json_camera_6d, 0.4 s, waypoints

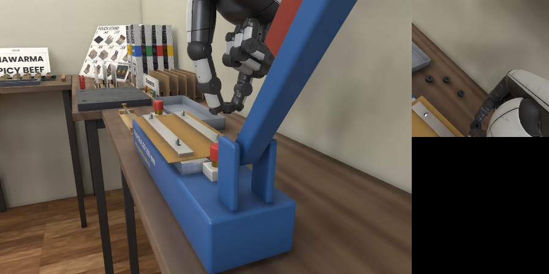R 32 -55 442, -1 95 31, 84 -16 52, 6, tips 22 48 177, 22 85 178, 9 64 89, -14 60 80, -31 59 72. Base. Camera 205, 0 -95 -31
{"arm": {"position": [0.032, -0.055, 0.442], "rotation": [-0.548, -0.264, 0.793, 0.836, -0.162, 0.524], "gripper": 0.006, "thumb": [0.022, 0.048, 0.177], "index": [0.022, 0.085, 0.178], "middle": [0.009, 0.064, 0.089], "ring": [-0.014, 0.060, 0.080], "little": [-0.031, 0.059, 0.072]}, "base": [0.000, 0.000, 0.000]}

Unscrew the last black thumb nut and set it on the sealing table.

{"arm": {"position": [0.050, -0.040, 0.476], "rotation": [-0.376, -0.278, 0.884, 0.926, -0.119, 0.357], "gripper": 0.000, "thumb": [0.022, 0.056, 0.174], "index": [0.024, 0.074, 0.175], "middle": [0.009, 0.064, 0.089], "ring": [-0.015, 0.060, 0.080], "little": [-0.031, 0.059, 0.072]}, "base": [0.000, 0.000, 0.000]}
